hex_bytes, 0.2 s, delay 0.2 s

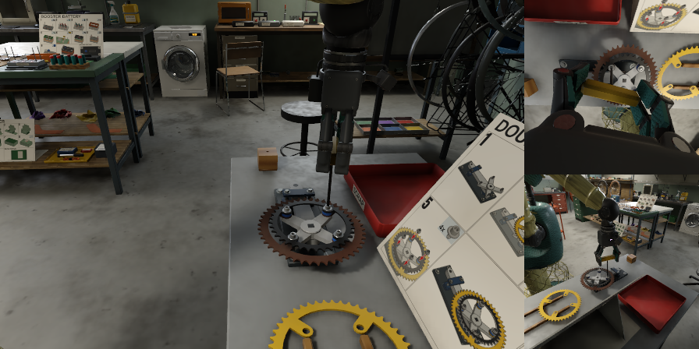R 123 253 530, -1 100 0, -19 0 -98, 79. Base. Camera 1312, 0 48 87, 100 0 0

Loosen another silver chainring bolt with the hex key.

8008067CB8097FD865625800800800
